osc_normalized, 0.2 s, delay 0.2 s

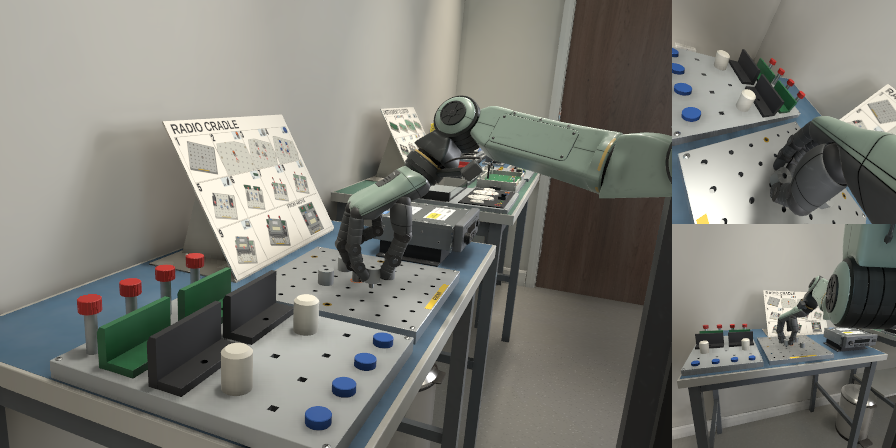R 311 -319 881, 2 0 -100, 94 -34 2, 17, tips 19 38 148, 31 73 150, 8 74 150, -13 52 67. Base. Camera 737 384 1157, -44 -87 -24, -90 44 5

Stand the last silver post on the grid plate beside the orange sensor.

[-0.007, 0.000, -0.029, 0.001, 0.013, 0.000, 0.97, 0.000, 0.000, 0.000, 0.000, 0.000, 0.000, 0.000, 0.000, 0.000, 0.000, 0.000, 0.000, 0.000, 0.000, 0.000]
